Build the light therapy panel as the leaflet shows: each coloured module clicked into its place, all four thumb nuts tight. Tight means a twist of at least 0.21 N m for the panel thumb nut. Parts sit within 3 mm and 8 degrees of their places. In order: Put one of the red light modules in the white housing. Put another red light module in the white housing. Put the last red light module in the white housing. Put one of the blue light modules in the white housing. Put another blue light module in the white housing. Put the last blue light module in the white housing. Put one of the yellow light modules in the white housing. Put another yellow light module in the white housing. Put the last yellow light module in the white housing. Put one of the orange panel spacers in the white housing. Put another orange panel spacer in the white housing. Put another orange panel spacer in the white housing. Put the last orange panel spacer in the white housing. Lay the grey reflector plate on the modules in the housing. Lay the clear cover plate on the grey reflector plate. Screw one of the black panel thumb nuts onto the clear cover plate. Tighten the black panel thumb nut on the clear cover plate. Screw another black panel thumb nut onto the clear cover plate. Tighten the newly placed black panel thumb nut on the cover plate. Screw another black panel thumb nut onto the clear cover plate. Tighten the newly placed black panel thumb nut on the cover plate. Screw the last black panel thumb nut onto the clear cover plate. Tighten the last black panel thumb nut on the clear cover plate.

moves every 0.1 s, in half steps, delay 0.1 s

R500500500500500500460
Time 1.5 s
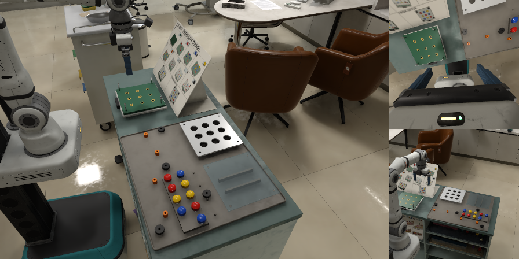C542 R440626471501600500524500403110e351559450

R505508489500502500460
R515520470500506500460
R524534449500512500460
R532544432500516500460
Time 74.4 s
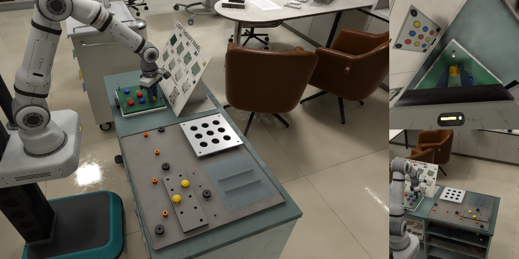C542 R450688507501600500461500408025e391571474

hold
hold
R500500496498500500517
hold
hold
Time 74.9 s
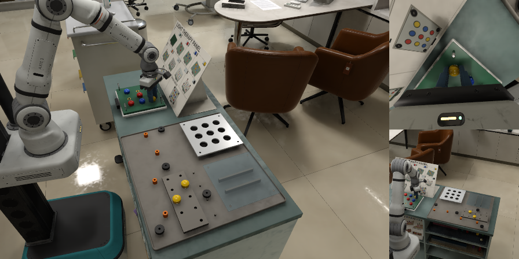C542 R450688507501600500461500408026e391571473

R500498500
R500494500
R500474500
R502450496
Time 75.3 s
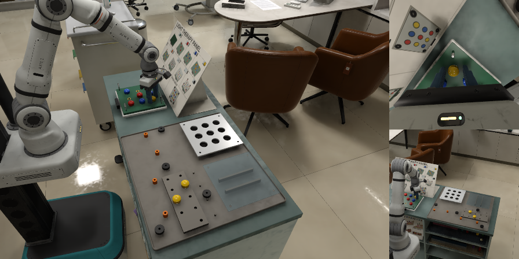C542 R450688506501600499461499408042e391570473

R506432481
R513428460
R522454433
R528484410500498500500
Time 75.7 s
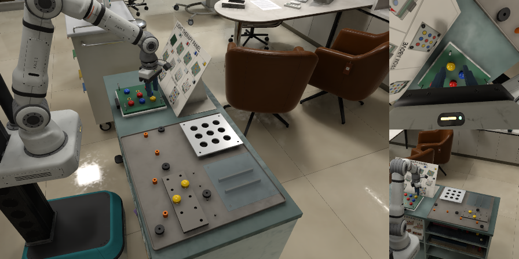C542 R452675502501600499461500408042e385567468

R532500399
R532500399
R530504400
R530508400
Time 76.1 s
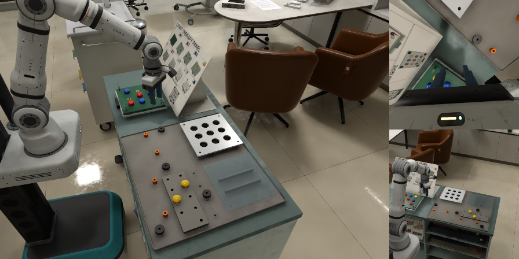C542 R458672482501600500462500408042e385566461

R534508399
R539506401
R535506401
R531508402
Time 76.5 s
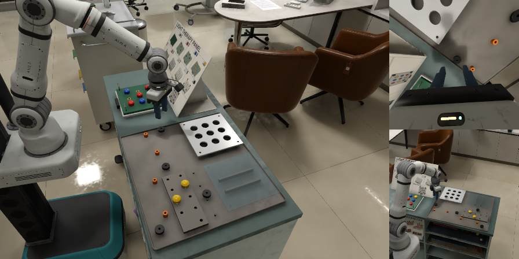C542 R466674460501600500462500408042e390567454

R532504399
R536504399
R539506401
R539508401498498500500
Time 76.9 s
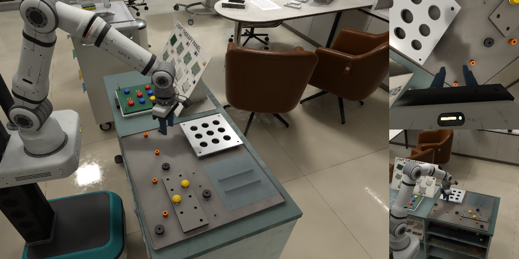C542 R473675438501600500462500408042e396570447

R535504401
R530502400
R528504398
R526508398
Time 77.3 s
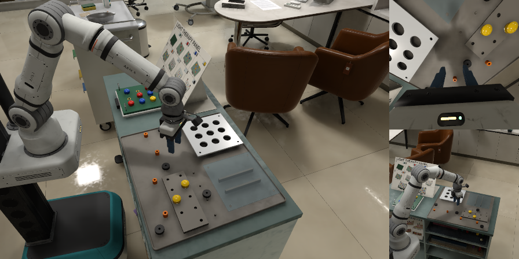C542 R481676416500600499463500407042e403575438

R528508400
R529506408
R524516433
R517524460
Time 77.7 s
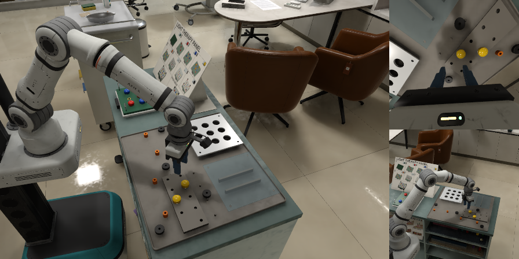C542 R487677395500600499463500407042e410582428

R510518483
hold
hold
hold
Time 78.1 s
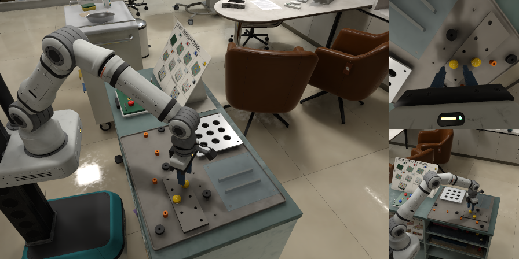C542 R489681389501600499463499407042e414585425

R500518500
R502536500
R502542500
R502534502
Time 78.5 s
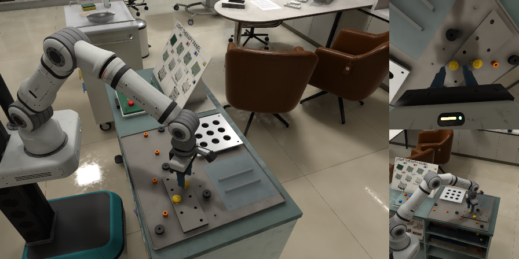C542 R490685389501600499463499407042e415587424

R500522502
R500514500
hold
hold
